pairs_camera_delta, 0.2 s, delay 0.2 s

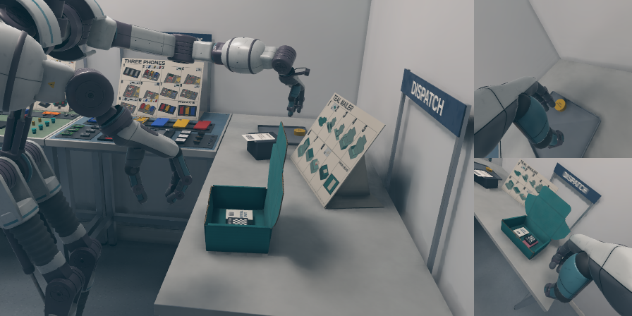R -167 74 903, -4 93 36, 96 -6 27, 36, tips 21 30 153, 30 86 154, 6 86 154. L 244 -205 1851, -5 94 35, -46 29 -84, 60, tips 22 -18 153, 30 -98 155, 6 -98 155. Base. Camera 1447, 4 -93 -36

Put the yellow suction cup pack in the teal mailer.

R: position x=+0 y=+0 z=+0 rotation rx=+0.1 ry=+0.0 rz=+0.0 grip=+1 thumb thumb_x=+0 thumb_y=+0 thumb_z=+0 middle middle_x=+0 middle_y=+0 middle_z=+0 | L: position x=+44 y=-13 z=+83 rotation rx=+1.1 ry=-11.7 rz=-4.9 grip=+1 thumb thumb_x=+0 thumb_y=+0 thumb_z=+0 index index_x=+0 index_y=+0 index_z=+0 middle middle_x=+0 middle_y=+0 middle_z=+0 | base forward=+0 left=+0 turn_left=+0.0
